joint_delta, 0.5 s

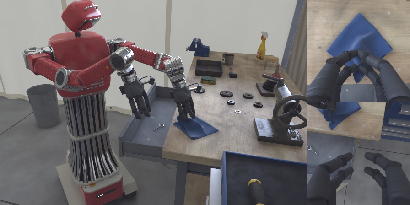R joints 89 -13 -26 42 35 -102 70, 702 60 268, 20 28 -94, 82 -58 0, 24, tips 18 -20 147, 18 20 146, -18 20 146, -18 -20 146. L joints 92 23 -65 58 -127 100 -20, 736 271 207, 25 24 -94, 68 -73 0, 0, tips 18 3 148, 18 -7 148, -18 -8 148, -18 8 148. Torso joints 330. Camera 1447 -352 744, -76 47 -45, 52 85 1

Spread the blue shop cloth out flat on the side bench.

R500500500500500500500501i500500501m500500501r500500501 L506498500492500501495501t500483491i500525486m500524488r500476487
